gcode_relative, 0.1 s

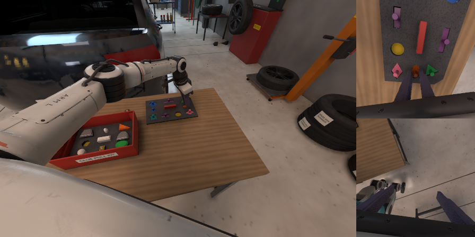R 337 -380 333, 0 0 -100, 0 -100 0, 128. L 673 133 29, 16 -17 -97, 72 69 0, 20. Base. Head 17 49. Camera 144 23 519, 62 19 -76, 30 -96 0

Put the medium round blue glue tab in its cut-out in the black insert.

T2 G91 G1 X-2.6 Y5.3 Z11.0 A0.5 B0.1 C-0.5 S19.8
